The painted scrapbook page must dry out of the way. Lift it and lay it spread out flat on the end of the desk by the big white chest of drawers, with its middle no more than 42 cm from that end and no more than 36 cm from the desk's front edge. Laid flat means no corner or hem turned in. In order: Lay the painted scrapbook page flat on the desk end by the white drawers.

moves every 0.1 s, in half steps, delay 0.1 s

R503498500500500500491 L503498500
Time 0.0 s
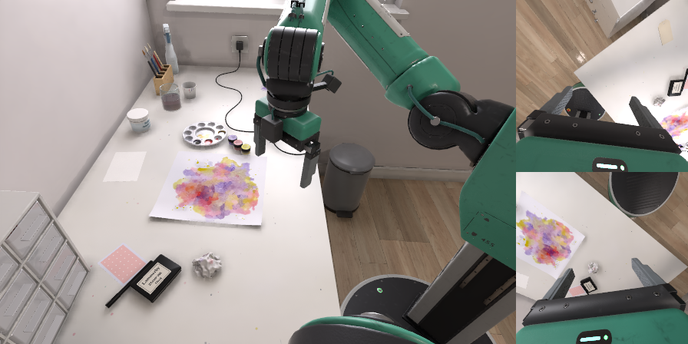C543 R514597361500600500568500426110e540533450 L510589255500600500433500574110e599551229

R502516503502500503500 L506498498
R500542510509500508484 L510496493
R500570517514502512500 L516494485
R498590521518502517481 L523492478
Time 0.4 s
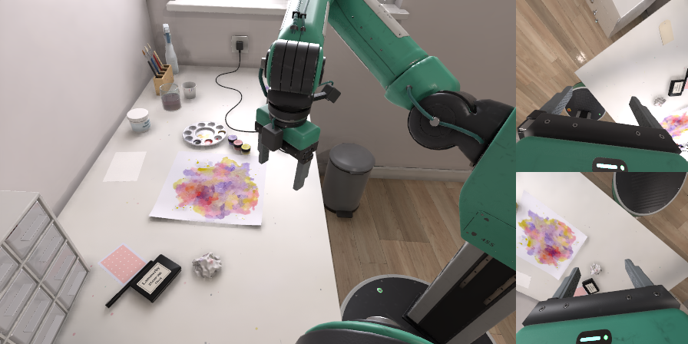C543 R514603363497600504568505426085e539533450 L511589254501600500433500574110e599551228

R497600522522502519500 L531492472
R495604524524500522480 L535490466
R495594524523500520500e435532456 L535490466
R497578520520500520500e434566472 L532490469
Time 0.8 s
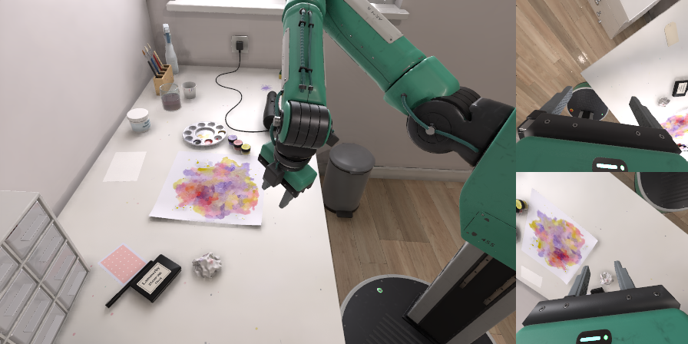C543 R512625368483596520565526429046e531533443 L517588248500600500433500574110e604551222

R497568520517502520480e440588483 L528490474
R494564519519502518500e443550460 L526492475
R493558518519502518500e446486418 L528492477
R495552514519502518500e444452385 L528492474
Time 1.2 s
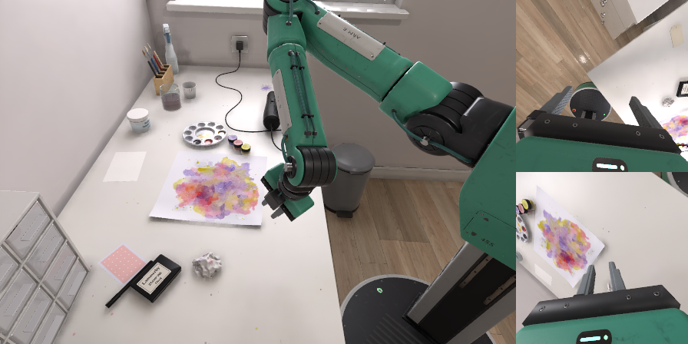C543 R511640372471590533559544433026e518546436 L522586242500600500433500574110e610550216

R495554514522500519500e439456356 L528492471
R493558518524500522500e437484340 L527492472
R494556515520500517500e448518367 L523494478
R496546511511500512500 L518494487
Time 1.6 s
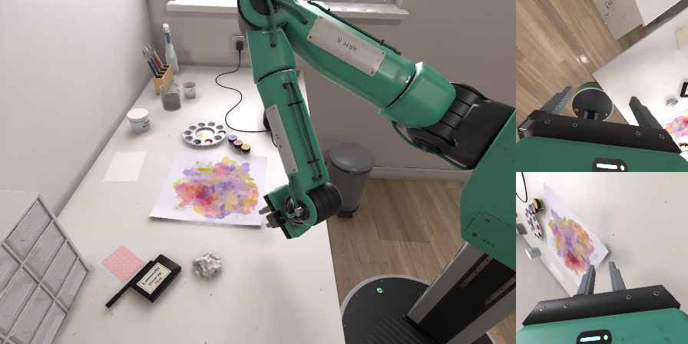C543 R509652375459578548551563441026e505539407 L527585236500600500433500574110e615550212

R498528511505500506500 L511494494
R502510506
hold
hold
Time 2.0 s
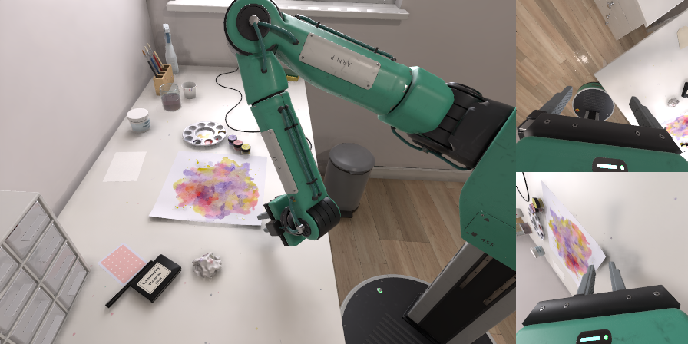C543 R508658376456574550549567444026e500544397 L529584235500600500433500574110e617549210

hold
hold
L504498502
R504496502
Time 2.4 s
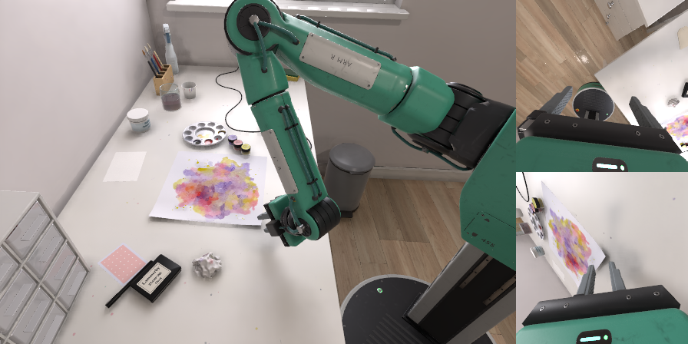C543 R509658376456574550549567444026e500544397 L529584235501600500433500574110e617550210

L506496501
R503496500
hold
hold
R502514503
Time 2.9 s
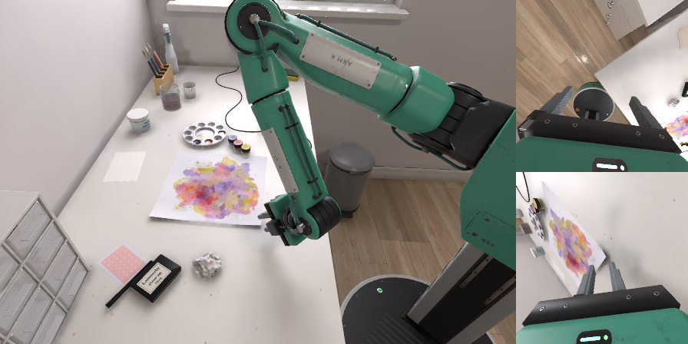C543 R509657376456574550549567444026e500544397 L529584235500600500433500574110e617549210

R502530506
R502534509500498500500
R497526510
R491514514501500502500
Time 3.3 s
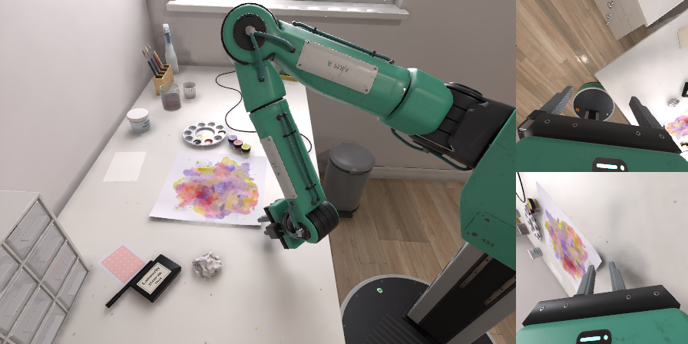C543 R509662377456574550549567444026e499548395 L529584235501600500433500574110e617549210

R484502519502500503500
R478500527508500507500
R476498531513500510500
R476496531514500512500
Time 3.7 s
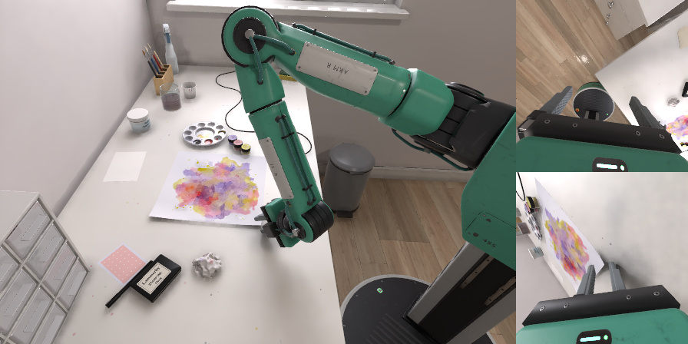C543 R506664381454573552548569445026e499549397 L530584235500600500433500574110e617549210

R479496526510500510500
R489496516
hold
R500496500
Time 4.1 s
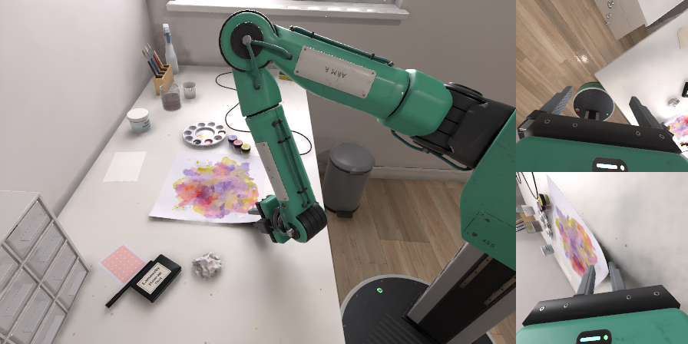C543 R502663386450566557543575451026e498549395 L529584235501600500433500574110e617549210

R502496499500500500474
hold
hold
hold
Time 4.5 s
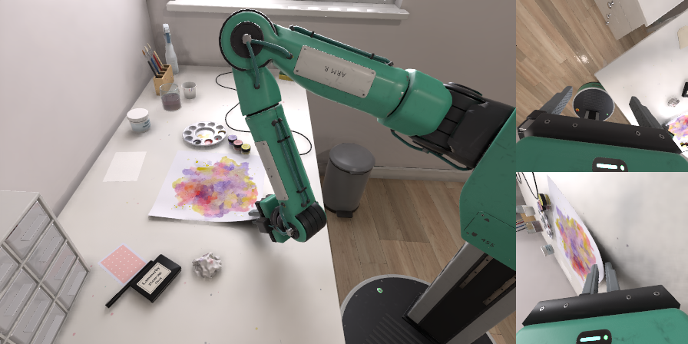C543 R502663386450566557543575451003e498549396 L529584235501600500433500574110e617549210

R502494499
R501474502497500500500e511474512
R499450506496500498500
R497424510495498496500
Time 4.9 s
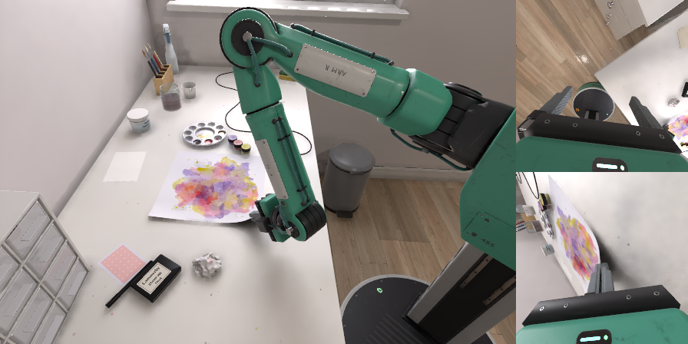C543 R501661386451566556544575450001e499547397 L529584235501600500433500574110e617549210

R494406512495498494500e560408567
R492398513495498494500e573396560
R491394514498498497500e584394549
R489392516499498498500e593398540
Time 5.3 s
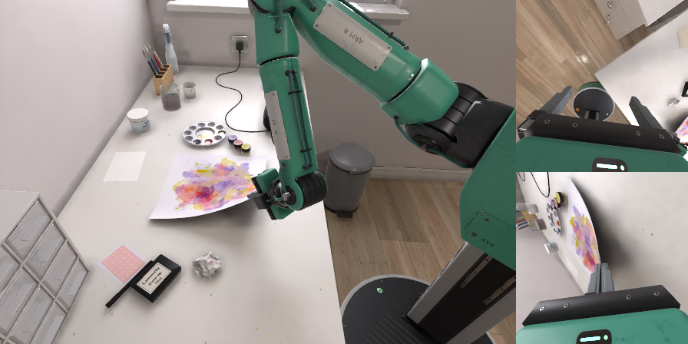C543 R500643388453571552548571448001e512528411 L529584235501600500433500574110e617549210

R488390517500498500500e602406539
R486390518500496500500e602438566 L503498500
R487392520501494502500e596480595
R486392521502494503500e588506601
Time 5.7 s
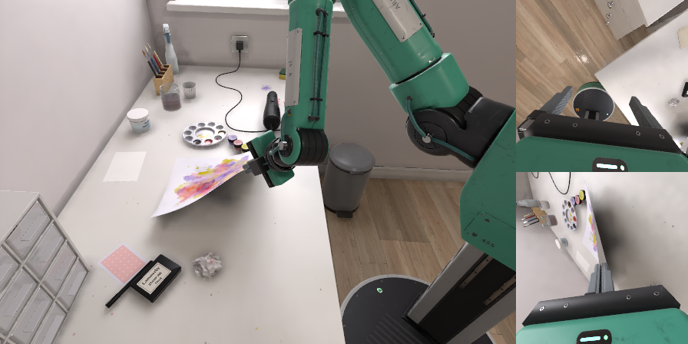C543 R496618392452572550550569448001e539509428 L529584235501600500433500574110e617550210

R486392521502494503500e582514583
R484392519505494504500e569526578
R487394520506494505500e558528564
R487410520506494505500e545520544
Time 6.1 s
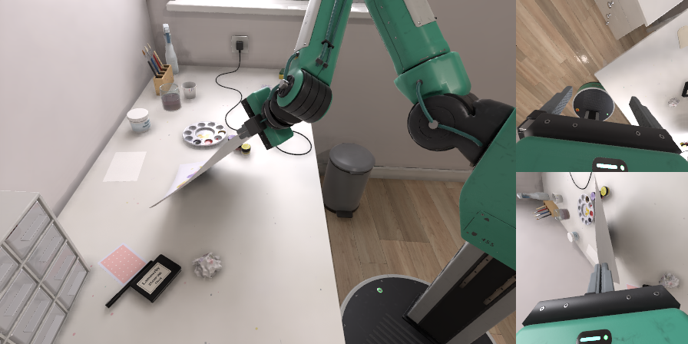C543 R493598396448570549551571452001e553511443 L529584235501600500433500574110e617550210

R489426516505496504500e528524534
R494456509502498503500e507524522
R500484503
hold
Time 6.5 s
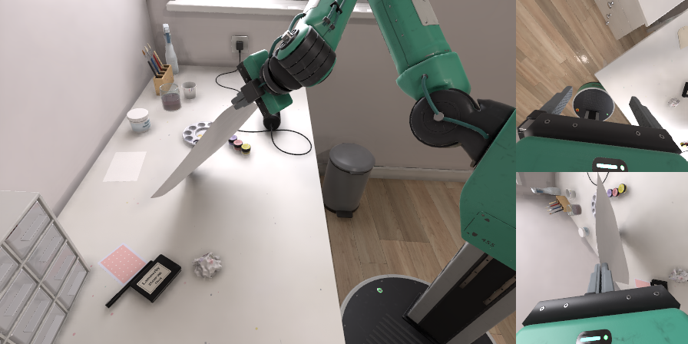C543 R490583399445568549551574455001e561517451 L529584235501600500433500574110e617550210

hold
hold
R503496500
hold
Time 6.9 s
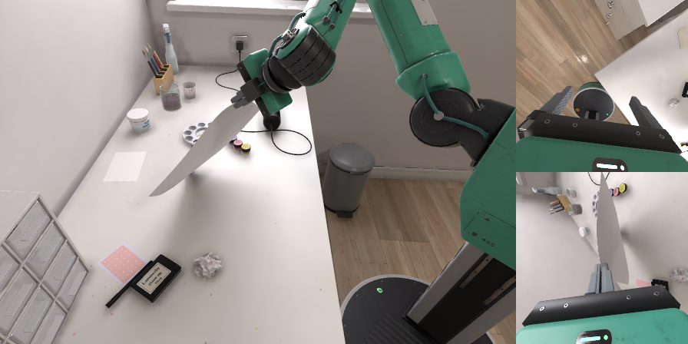C543 R490583399444567549550574456001e561517451 L529584235501600500433500574110e617550210

R503486500501496502500
R504466499502486503500
R504444495505476506500e538514524
R501428492506470508500e533538540
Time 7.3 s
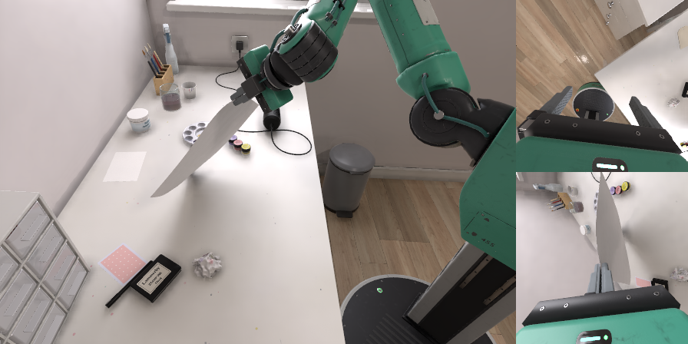C543 R490580399442566547551575458001e564517452 L529584235501600500433500574110e617550210

R499422486506464508500e532540539
R495426476503462508500
R495432466503462508500
R493440458503462508500
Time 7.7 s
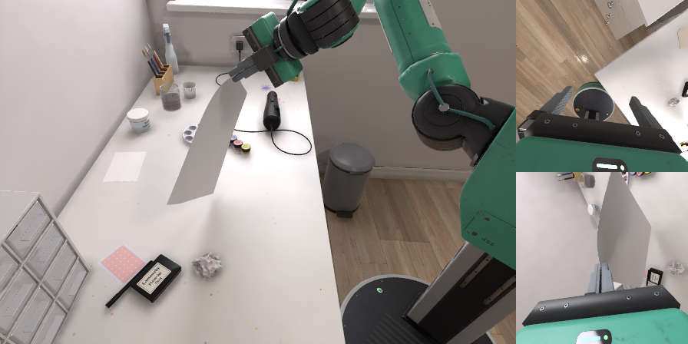C543 R489565396428561533556579474001e572523460 L529584235501600500433500574110e617549210

R493450450503462508500
R494460442500460507500
R496466435499460506500
R496472428501460504500
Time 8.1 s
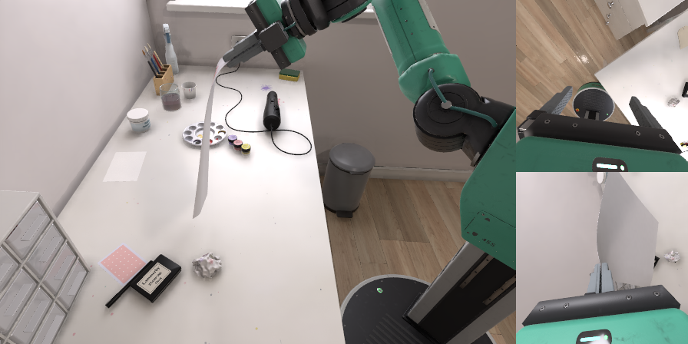C543 R487555385419557512557582492001e572528463 L529584235501600500433500574110e617550210

R497476422501460504500
R499482418499460506500
R500486417498460504500
R502490416498460504500
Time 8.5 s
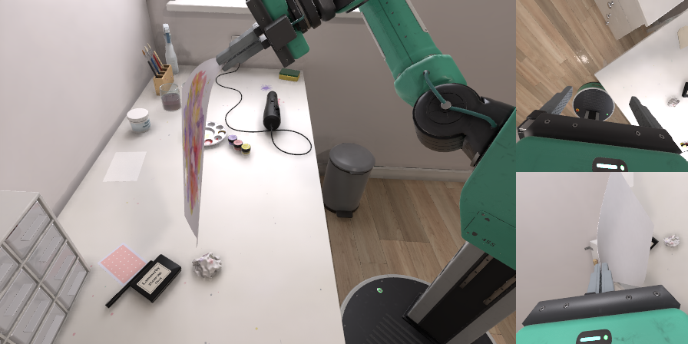C543 R486550369417555488554584508001e564532462 L529584235501600500433500574110e617550210

R502494413500462503500
R504496412500462503500
R506498411498460504500
R507498412498460504500
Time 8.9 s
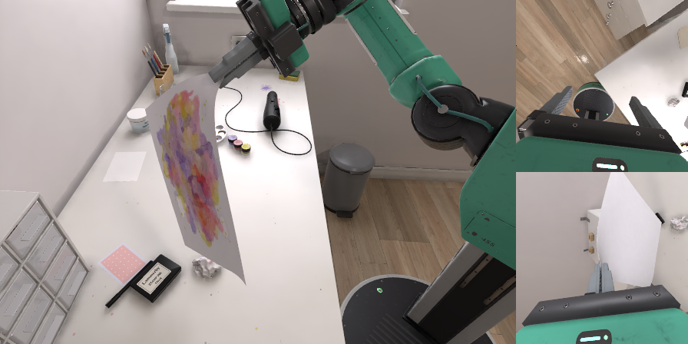C543 R486549350423554465549584523001e552535459 L529584235501600500433500574110e617550210

R508500414498460501500
R510504413498460501500
R512506416497460502500
R513510418497460502500
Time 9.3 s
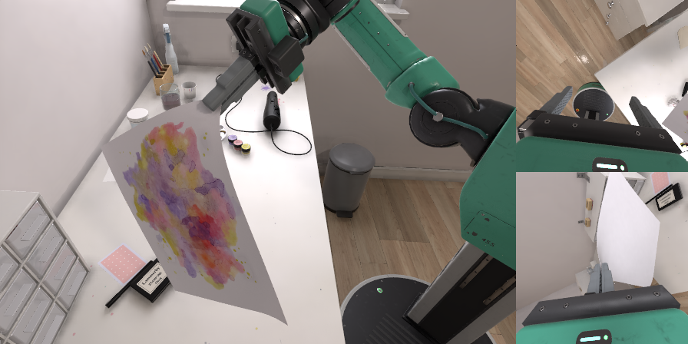C543 R487549332436552444539585535001e541536453 L529584235501600500433500574110e617550210

R516516425498460501500
R520526430500458500500
R525538444502460499500
R532552466504462499500
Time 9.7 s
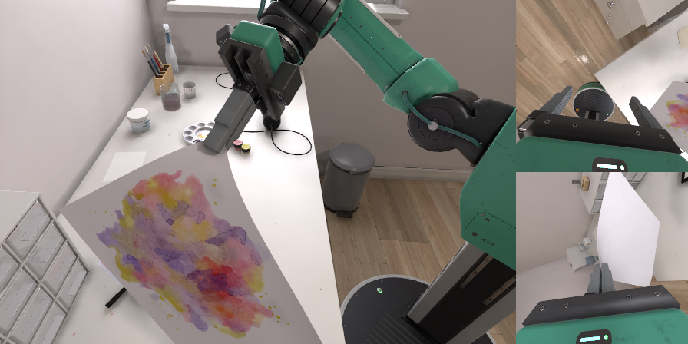C543 R490553315455551427527586544001e533536446 L529584235500600500433500574110e617549210

R536566498508468497500
R538576537512478496500
R534572555514488495500
R528554547512494496500
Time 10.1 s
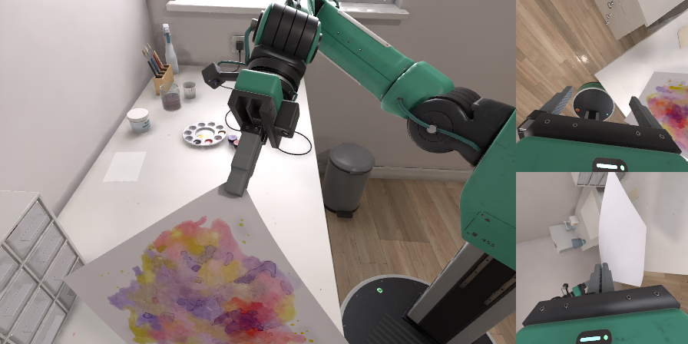C543 R496567315473556422518583553001e527552448 L529584235500600500433500574110e617549210

R521540534510498497500e456686465
R516536531509500498500e472662459
R511538534509500496500e494616472
R514544539508500497500
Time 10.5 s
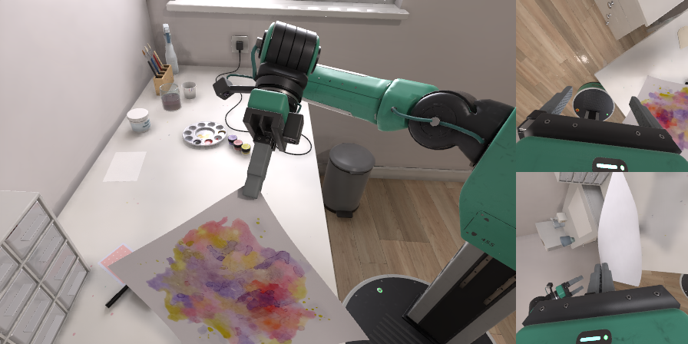C543 R500577323477562425518579559001e519596442 L529584235501600500433500574110e617550210

R517568550510502497500
R518592554510502497500
R517606550509502498500
R513610540506502498500
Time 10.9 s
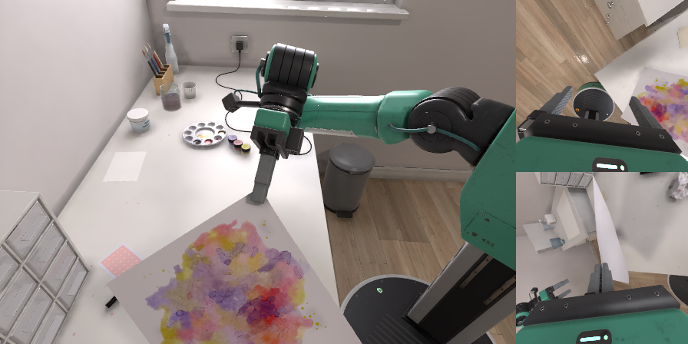C543 R503590332478565428519576563001e525617439 L529584235500600500433500574110e617550210

R511612532506502498500
R511612524
R508612521
R507612520
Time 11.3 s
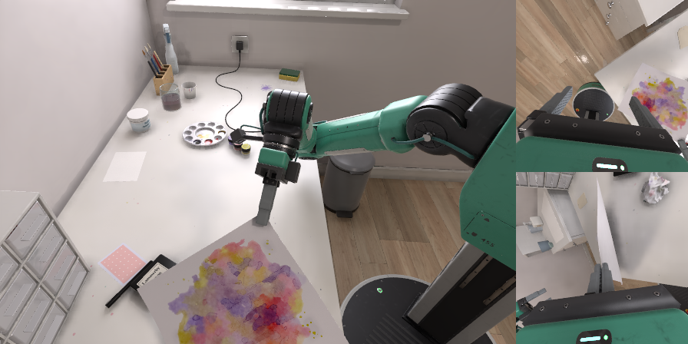C543 R505613339478568430520574564001e546639439 L529584235501600500433500574110e617550210

R509612518e607552502
R509612516e602542499
R508612514e596530498
R507608512e583520498
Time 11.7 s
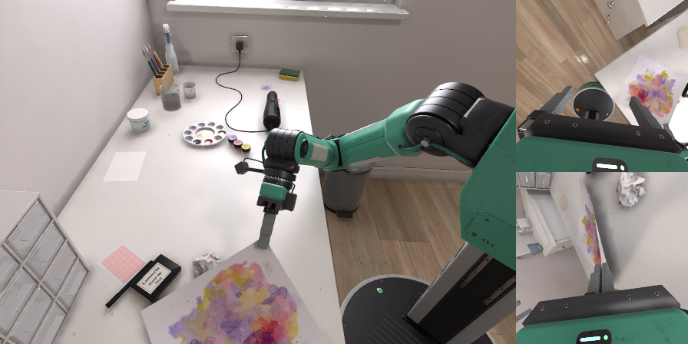C543 R506638343478568430521574565001e569651440 L529584235501600500433500574110e617550210

R506596511e566516495
R506578508e548512494
R504552505e528506494
R503526500e512502496
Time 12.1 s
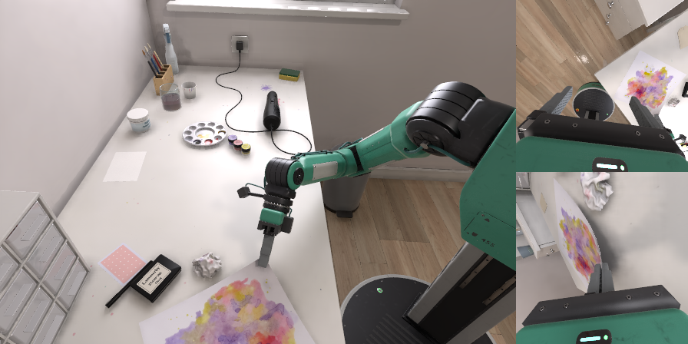C543 R507659345478568430521573565001e585655439 L529584235501600500433500574110e617550210

Re500500497
R503500500
hold
hold
hold
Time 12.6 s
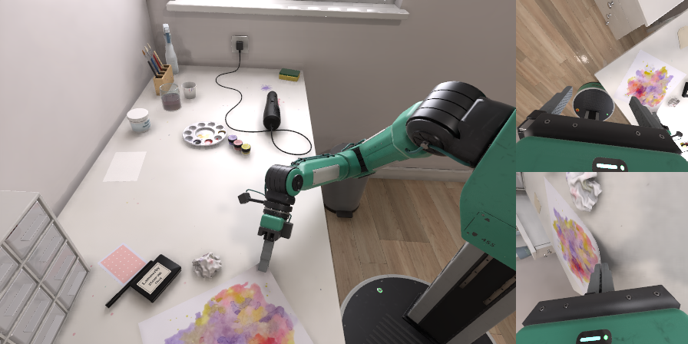C543 R507662345478568430521573565001e587655439 L529584235501600500433500574110e617550210

hold
hold
R502496499
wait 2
R503498500500498500518
hold
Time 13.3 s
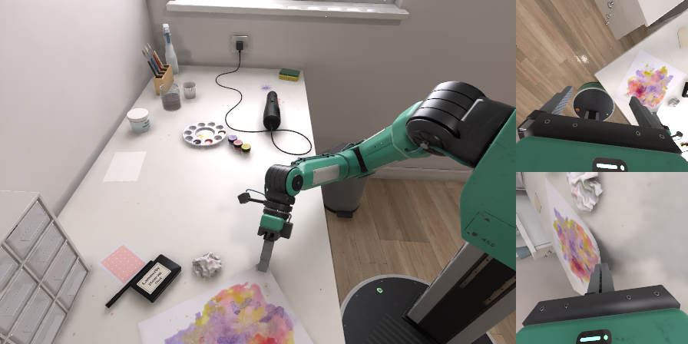C543 R507662345478568430521573565001e587655439 L529584235501600500433500574110e617550210

hold
hold
hold
R505498514
R510494530
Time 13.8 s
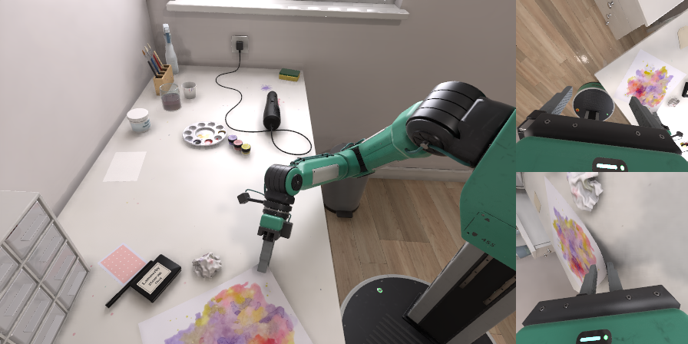C543 R507662345478568430520573565019e587655439 L529584235501600500433500574110e617550210

R515484544
R520470550500500500530e530482523
R516450545e516482521
R512432536500500500540
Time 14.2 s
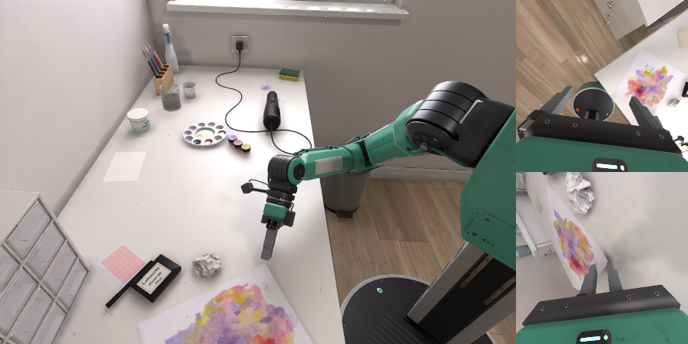C543 R509659353478568430520573565026e592651444 L529584235501600500433500574110e617550210

R508426524501500502520
R507432512500500500504
R505446506500500500500
R502460503
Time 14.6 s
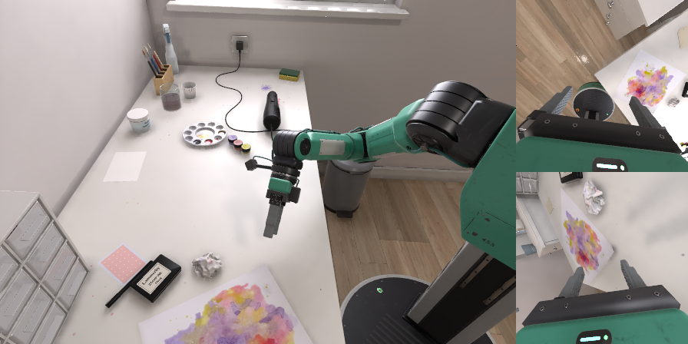C543 R511645359478568430520573565070e590647448 L529584235501600500433500574110e617550210

R503476500
hold
R503496500
hold
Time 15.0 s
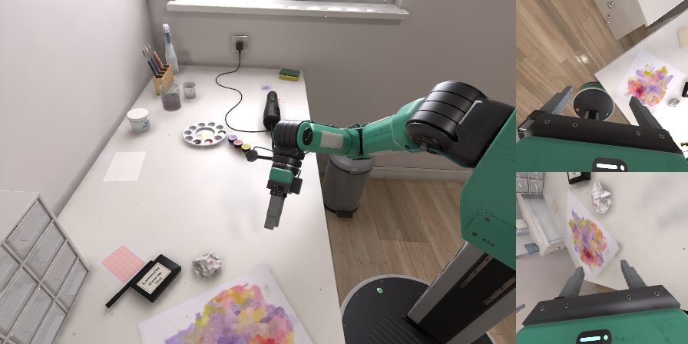C543 R511640359478568430520573565070e587645449 L529584235501600500433500574110e617550210

hold
hold
hold
hold
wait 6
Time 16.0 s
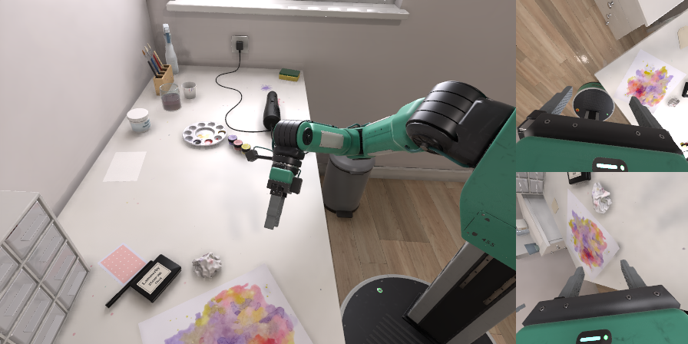C543 R511640359478568430520573565070e587645449 L529584235501600500433500574110e617550210

hold
hold
hold
hold
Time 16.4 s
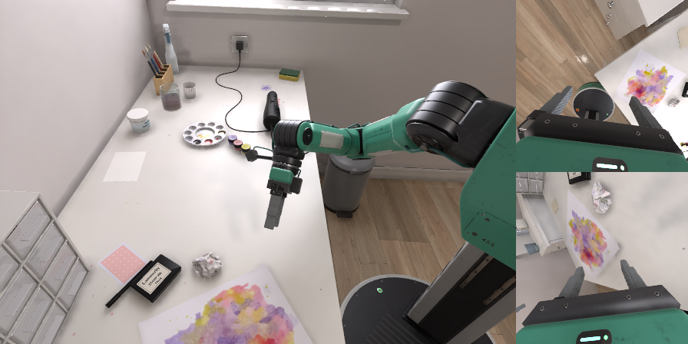C543 R511640359478568430520573565070e587645449 L529584235501600500433500574110e617550210

done
